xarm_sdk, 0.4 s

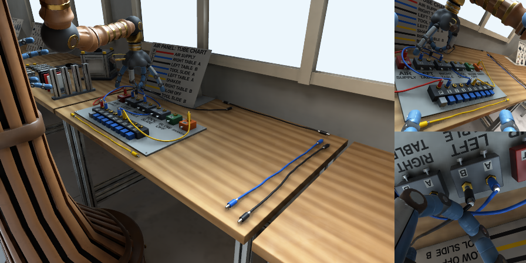R 489 127 103, 0 0 -100, 87 49 0, 0, tips 0 -9 166, 121 0 175, 0 9 166, -121 0 174. L 123 298 244, 84 -55 2, -19 -26 95, 195, tips 0 110 179, 110 0 179, 0 -109 179, -109 0 179. Camera -220 -1006 505, 63 64 -44, 72 -70 0
right.set_servo_cartesian([489.2, 127.3, 103.5, 179.8, 0.0, 119.2])
right.set_gripper_position(0)
right.move_thumb(0.0, -8.6, 166.1)
right.move_index(120.9, 0.0, 174.6)
right.move_middle(0.5, 9.4, 166.2)
right.move_ring(-120.9, 0.1, 174.1)
left.set_servo_cartesian([122.6, 297.8, 244.0, 89.1, -18.8, 57.2])
left.set_gripper_position(850)
left.move_thumb(0.0, 109.8, 178.6)
left.move_index(110.1, 0.0, 178.6)
left.move_middle(0.0, -109.4, 179.4)
left.move_ring(-109.3, 0.0, 179.3)

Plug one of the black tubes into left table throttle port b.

right.move_thumb(0.0, -1.1, 160.0)
right.move_index(121.3, 0.0, 174.0)
right.move_middle(0.2, -0.2, 159.2)
left.move_thumb(0.0, 110.3, 178.7)
left.move_index(110.2, 0.0, 178.5)
left.move_middle(0.0, -109.8, 179.2)
left.move_ring(-109.9, 0.0, 179.5)
